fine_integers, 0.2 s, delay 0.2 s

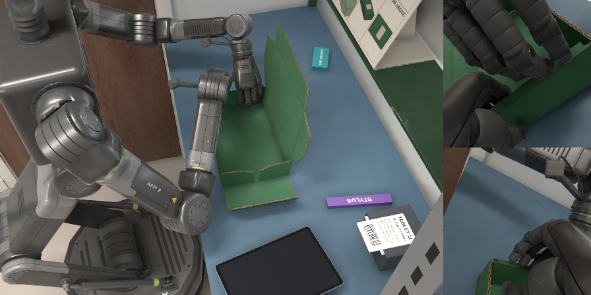R 379 67 84, 0 22 -98, 45 87 20, 26, tips 15 27 124, 21 66 126, 4 69 124, -13 67 121, -27 69 109. L 474 76 23, 0 1 -100, 17 98 1, 6, tips 15 -42 123, 21 -63 125, 4 -63 125, -12 -63 121, -27 -61 109. Base. Camera 127 -851 1036, 18 60 -78, 94 -33 -4
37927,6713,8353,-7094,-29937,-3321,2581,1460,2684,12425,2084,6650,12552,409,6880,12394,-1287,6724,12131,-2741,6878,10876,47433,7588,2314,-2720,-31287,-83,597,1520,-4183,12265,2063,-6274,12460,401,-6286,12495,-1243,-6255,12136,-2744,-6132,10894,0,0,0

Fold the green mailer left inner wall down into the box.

37632,5912,6167,-7147,-29873,-3029,2401,1470,2673,12427,2084,6631,12548,422,6430,12564,-1285,6726,12128,-2743,6890,10877,47362,7592,2524,-2685,-31297,-62,0,1575,-4326,12200,2052,-5934,12342,408,-6062,12428,-1233,-6161,12096,-2745,-6037,10871,-3,-9,0
